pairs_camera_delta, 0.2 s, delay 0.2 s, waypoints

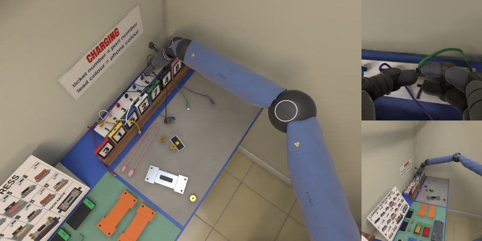R -152 -262 1166, -54 13 83, 52 -73 44, 4, tips 0 -18 160, 15 7 161, -15 11 159. Base. Camera 1880, 1 -35 -94

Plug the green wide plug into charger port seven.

position x=+1 y=+5 z=+5 rotation rx=-0.4 ry=+0.4 rz=-0.2 grip=-4 thumb thumb_x=+0 thumb_y=+6 thumb_z=-3 index index_x=+0 index_y=-5 index_z=-2 middle middle_x=+0 middle_y=+1 middle_z=+0 | base forward=+0 left=+0 turn_left=+0.0
